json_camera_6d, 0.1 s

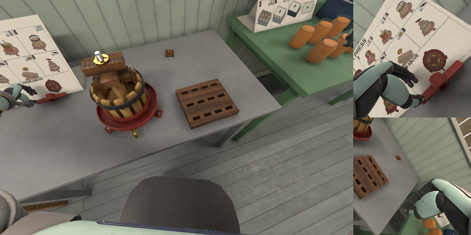R 329 -143 238, 18 40 90, -42 -80 44, 0, tips 10 35 104, 16 40 105, 6 38 53. L -622 -88 555, -16 18 97, 40 91 -10, 26, tips 13 -20 105, 20 -59 106, 6 -59 105. Base. Camera 500, -2 -47 -88
{"right": {"position": [0.329, -0.143, 0.238], "rotation": [-0.892, 0.452, -0.022, -0.415, -0.799, 0.435], "gripper": 0.000, "thumb": [0.010, 0.035, 0.104], "index": [0.016, 0.040, 0.105], "middle": [0.006, 0.038, 0.053]}, "left": {"position": [-0.622, -0.088, 0.555], "rotation": [0.900, -0.376, 0.221, 0.405, 0.908, -0.104], "gripper": 0.026, "thumb": [0.013, -0.020, 0.105], "index": [0.020, -0.059, 0.106], "middle": [0.006, -0.059, 0.105]}, "base": [0.000, 0.000, 0.000]}

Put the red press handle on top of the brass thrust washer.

{"right": {"position": [0.329, -0.143, 0.237], "rotation": [-0.892, 0.451, -0.023, -0.415, -0.799, 0.434], "gripper": 0.000, "thumb": [0.014, 0.048, 0.099], "index": [0.017, 0.028, 0.099], "middle": [0.006, 0.038, 0.053]}, "left": {"position": [-0.619, -0.087, 0.562], "rotation": [0.896, -0.381, 0.229, 0.410, 0.908, -0.092], "gripper": 0.026, "thumb": [0.013, -0.020, 0.105], "index": [0.020, -0.058, 0.106], "middle": [0.006, -0.059, 0.105]}, "base": [0.000, 0.000, 0.000]}
